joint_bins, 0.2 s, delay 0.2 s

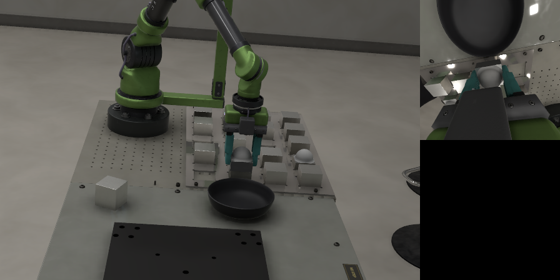R joints -29 30 10 100 -22 60 25, 347 258 73, -1 0 -100, 0 -100 0, 50. Camera 1815 90 733, -92 6 -39, 3 100 8

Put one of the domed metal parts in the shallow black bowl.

132 143 126 104 125 139 117 110
